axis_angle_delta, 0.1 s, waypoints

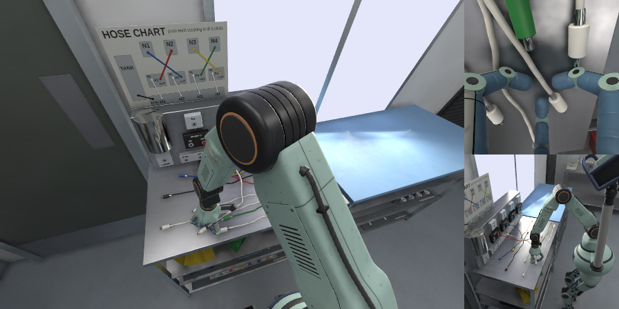R 361 201 0, -4 9 -99, -79 60 9, 27, tips 0 -21 131, 19 11 133, -19 11 133. Base. Head -15 45. Camera 50 189 696, 68 -18 -71, -26 -97 0

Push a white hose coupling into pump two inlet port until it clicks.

position: 0.0 0.0 0.1; rotation: 0.46 0.88 0.05 0.3; gripper: 2.9; thumb: 0.0 -0.3 0.3; index: 0.0 0.0 0.1; middle: -0.1 0.0 0.0
base: 0.0 0.0 0.0
head: -0.1 0.0
